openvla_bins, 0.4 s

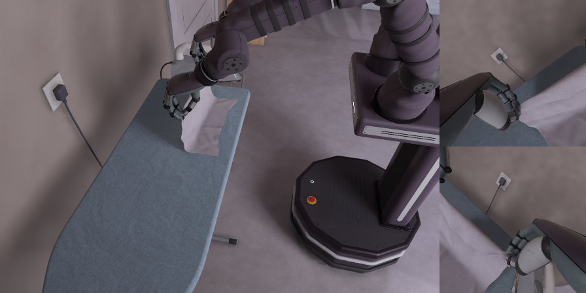R -49 -274 1102, -12 69 71, -99 -13 -4, 0, tips 15 42 138, 20 54 141, 4 49 140, -12 45 136, -27 47 121. L -102 -99 928, -12 68 72, 97 24 -6, 0, tips 15 -39 138, 21 -51 140, 4 -48 140, -12 -44 136, -27 -47 121. Camera 1622, -1 -71 -71

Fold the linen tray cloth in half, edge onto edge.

108 138 145 128 128 128 0 128 128 128 128 128 128 128 128 128 128 128 128 128 128 128 108 138 144 128 128 128 0 128 128 128 128 128 128 128 128 128 128 128 128 128 128 128
